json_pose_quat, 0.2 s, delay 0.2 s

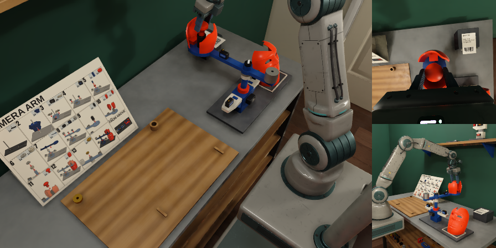R 618 -183 296, 26 1 -97, -2 -100 -1, 45. Base. Camera 50 613 946, 39 -49 -78, -78 -63 0
{"arm": {"position": [0.618, -0.183, 0.296], "rotation": [0.004, -0.991, 0.008, -0.130], "gripper": 0.045}, "base": [0.000, 0.000, 0.000]}

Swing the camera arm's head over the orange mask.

{"arm": {"position": [0.609, -0.236, 0.295], "rotation": [-0.014, -0.982, 0.139, -0.128], "gripper": 0.042}}
